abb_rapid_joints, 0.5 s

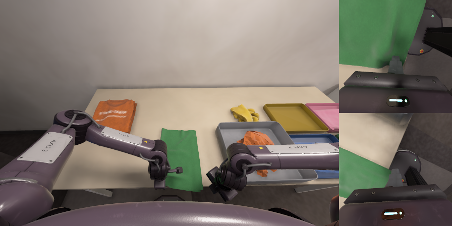R joints 75 60 -119 136 -63 -35 39, 226 -205 80, 0 0 -100, -87 -50 0, 0. L joints 69 18 -116 108 -64 -30 89, 270 42 14, 0 0 -100, -100 -1 0, 0. Torso joints 814. Base. Head 0 50. Camera 131 -1 726, 64 0 -77, 0 -100 0
T_ROB_R: MoveAbsJ [74.8,60.4,-119.0,136.2,-63.2,-35.2,39.2], vmax, fine, tool0;
T_ROB_R: g_MoveTo 0.0;
T_ROB_L: MoveAbsJ [68.7,18.4,-116.0,108.5,-64.4,-29.6,88.5], vmax, fine, tool0;
T_ROB_L: g_MoveTo 0.0;
Set_torso [814.3];
Set_base [0.0,0.0,0.0];
Set_head [0.1,50.1];

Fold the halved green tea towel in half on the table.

T_ROB_R: MoveAbsJ [74.6,55.9,-118.5,131.4,-62.1,-33.3,49.6], vmax, fine, tool0;
T_ROB_L: MoveAbsJ [68.4,18.3,-116.2,108.2,-64.1,-29.7,88.3], vmax, fine, tool0;
Set_torso [813.5];
